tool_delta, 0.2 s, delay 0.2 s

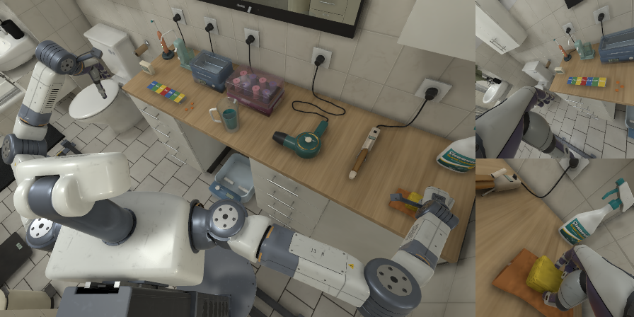R 536 880 294, 20 98 3, 60 -14 79, 27, tips 15 18 125, 15 76 125, 7 44 72, -9 40 64, -21 39 58. L -576 567 706, 0 100 0, 21 0 -98, 96, tips 15 12 123, 21 -106 124, 4 -106 125, -13 -107 122, -28 -104 102. Base. Camera 1756, -11 85 51, 99 13 0

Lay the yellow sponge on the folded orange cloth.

R500500500500500500511t500490500i500510500m500500502r500500501l500500501 L500500500 B500500500
